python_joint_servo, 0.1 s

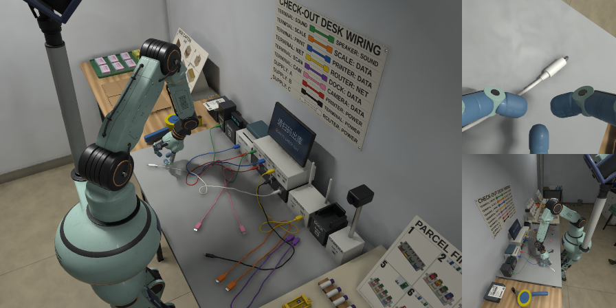R joints -36 46 113 -135 -37 90, 257 336 49, -40 28 -87, 15 96 24, 24, tips 0 -20 133, 17 10 133, -17 10 133. Torso joints 322. Base. Camera -78 -919 1112, 36 68 -63, 88 -47 0
arm.servo_j([-0.621, 0.803, 1.974, -2.348, -0.648, 1.573])
arm.gripper.move(0.024)
arm.move_thumb(0.000, -0.020, 0.133)
arm.move_index(0.017, 0.010, 0.133)
arm.move_middle(-0.017, 0.010, 0.133)
torso.move(0.322)
base.move(0.000, 0.000, 0.000)

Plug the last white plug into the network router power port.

arm.servo_j([-0.625, 0.813, 1.979, -2.327, -0.636, 1.555])
